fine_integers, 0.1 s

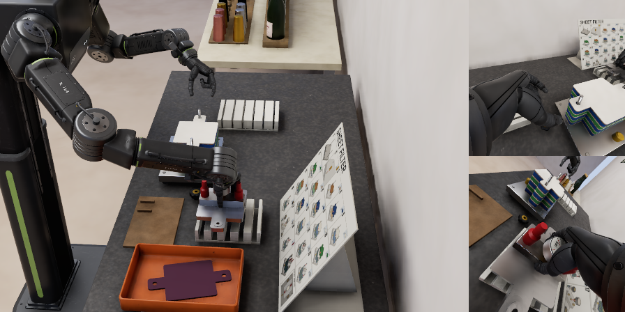R 547 -289 895, 0 0 -100, 2 100 0, 30, tips 16 21 105, 21 64 105, 3 64 105, -10 75 102, -23 76 91. L 441 158 964, 0 -64 -77, -100 0 0, 35, tips 13 -6 105, 13 -72 106, 5 -36 62, -8 -34 56, -18 -32 50. Base. Camera 698 -1558 1882, -8 83 -56, 100 8 -1
54674,-28924,89464,-255,-31414,11,3020,1577,2106,10524,2088,6389,10541,299,6382,10453,-1034,7544,10214,-2269,7612,9130,44083,15837,96380,18161,-18170,6637,3523,1279,-608,10471,1309,-7153,10562,527,-3628,6237,-809,-3356,5561,-1758,-3247,5028,0,0,0

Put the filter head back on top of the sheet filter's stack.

54558,-28783,94165,-271,-31413,-26,1517,1768,5149,9323,1964,4972,10236,334,5082,9991,-1036,7472,10198,-2269,7627,9143,44038,15867,96378,18158,-18168,6644,3580,1269,-596,10472,1313,-7102,10561,529,-3630,6247,-813,-3348,5558,-1738,-3244,5028,8,10,2
